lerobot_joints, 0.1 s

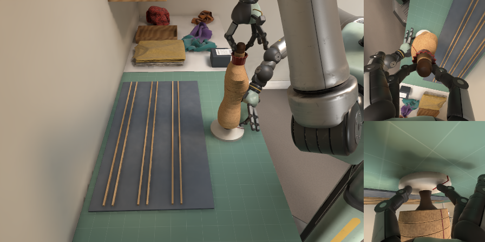R joints 87 63 -123 128 -25 -6 -28, 393 -120 833, 13 61 -78, -98 21 0, 52, tips 0 -35 145, 23 103 129, 0 34 147, -23 101 131. L joints 154 0 -116 100 -49 59 68, 406 -67 1198, 0 1 -100, 63 77 0, 24, tips 0 22 144, 23 -84 142, 0 -20 146, -23 -85 141. Torso joints 721. Base. Camera 85 694 1575, 45 -59 -67, -80 -60 0
{"right_j1.pos": 87.2, "right_j2.pos": 63.5, "right_j3.pos": -122.9, "right_j4.pos": 127.8, "right_j5.pos": -24.9, "right_j6.pos": -6.0, "right_j7.pos": -27.7, "right_grip.pos": 41, "right_thumb_x.pos": 0.0, "right_thumb_y.pos": -35.4, "right_thumb_z.pos": 144.9, "right_index_x.pos": 23.0, "right_index_y.pos": 102.8, "right_index_z.pos": 128.8, "right_middle_x.pos": 0.0, "right_middle_y.pos": 34.1, "right_middle_z.pos": 146.6, "right_ring_x.pos": -23.0, "right_ring_y.pos": 101.2, "right_ring_z.pos": 130.5, "left_j1.pos": 154.2, "left_j2.pos": -0.4, "left_j3.pos": -116.3, "left_j4.pos": 99.6, "left_j5.pos": -48.9, "left_j6.pos": 58.8, "left_j7.pos": 67.6, "left_grip.pos": 19, "left_thumb_x.pos": 0.0, "left_thumb_y.pos": 21.7, "left_thumb_z.pos": 143.7, "left_index_x.pos": 23.0, "left_index_y.pos": -84.3, "left_index_z.pos": 142.0, "left_middle_x.pos": 0.0, "left_middle_y.pos": -19.7, "left_middle_z.pos": 146.0, "left_ring_x.pos": -23.0, "left_ring_y.pos": -85.5, "left_ring_z.pos": 141.3, "t1.pos": 721.4, "forward.pos": 0.0, "left.pos": 0.0, "turn_left.pos": 0.0}

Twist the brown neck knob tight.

{"right_j1.pos": 86.9, "right_j2.pos": 63.0, "right_j3.pos": -123.1, "right_j4.pos": 127.4, "right_j5.pos": -24.9, "right_j6.pos": -6.1, "right_j7.pos": -27.6, "right_grip.pos": 40, "right_thumb_x.pos": 0.0, "right_thumb_y.pos": -34.6, "right_thumb_z.pos": 145.1, "right_index_x.pos": 23.0, "right_index_y.pos": 103.2, "right_index_z.pos": 128.3, "right_middle_x.pos": 0.0, "right_middle_y.pos": 33.1, "right_middle_z.pos": 147.1, "right_ring_x.pos": -23.0, "right_ring_y.pos": 103.5, "right_ring_z.pos": 129.0, "left_j1.pos": 157.0, "left_j2.pos": -1.0, "left_j3.pos": -120.0, "left_j4.pos": 100.5, "left_j5.pos": -41.8, "left_j6.pos": 60.3, "left_j7.pos": 45.0, "left_grip.pos": 7, "left_thumb_x.pos": 0.0, "left_thumb_y.pos": -3.8, "left_thumb_z.pos": 131.7, "left_index_x.pos": 23.0, "left_index_y.pos": -78.3, "left_index_z.pos": 144.9, "left_middle_x.pos": 0.0, "left_middle_y.pos": 19.6, "left_middle_z.pos": 123.9, "left_ring_x.pos": -23.0, "left_ring_y.pos": -78.9, "left_ring_z.pos": 144.8, "t1.pos": 720.7, "forward.pos": -0.1, "left.pos": 0.0, "turn_left.pos": 0.0}
